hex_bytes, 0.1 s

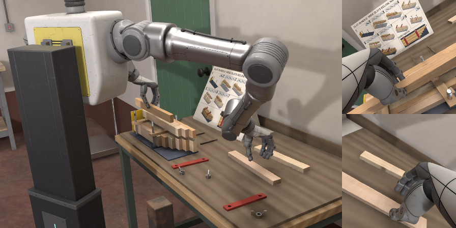R 274 637 1389, -4 99 9, 91 0 40, 39, tips 14 23 134, 25 78 135, 7 78 135, -11 79 132. L -130 525 1773, 4 99 -9, -87 -1 -49, 13, tips 16 -36 134, 25 -64 135, 7 -64 135, -11 -64 131. Base. Camera 716, -2 31 95, 100 8 0

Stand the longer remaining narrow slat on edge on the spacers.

7F58058418008008009D68008008008008008008008008008008008007F27F08327FE81A81EFF78008008008008008008057F3800800800800800800800
